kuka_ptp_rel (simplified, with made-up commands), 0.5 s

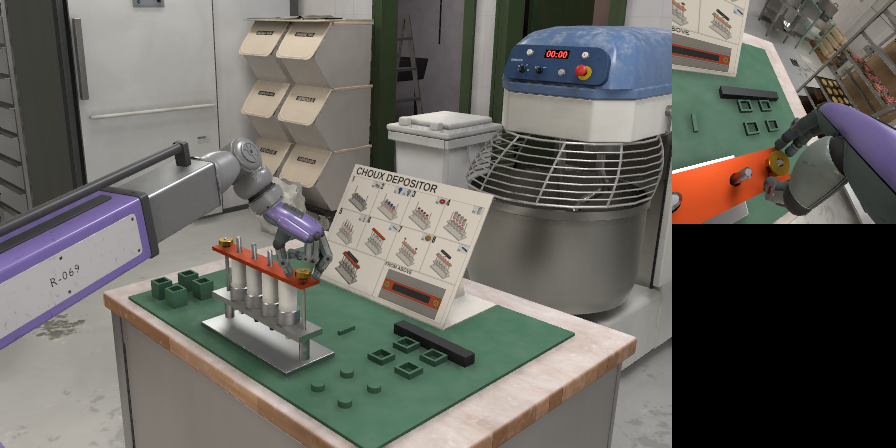R joints -18 98 137 -33 -83 67, 715 119 1098, 0 2 -100, 66 -75 -2, 35, tips 15 23 121, 24 73 123, 6 73 122, -9 32 78, -18 32 70. Torso joints 712. Base. Camera -36 -784 1550, 65 70 -30, 74 -68 0

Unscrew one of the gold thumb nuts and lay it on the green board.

PTP_REL {A1 -0.32, A2 -0.84, A3 72.6, A4 -0.35, A5 -22.40, A6 32.12}
GRIP(24.3)
SET_thumb({thumb_x 0.0, thumb_y 6.0, thumb_z 0.0})
SET_index({index_x 0.0, index_y -5.2, index_z 0.0})
SET_middle({middle_x 0.0, middle_y -5.2, middle_z 0.0})
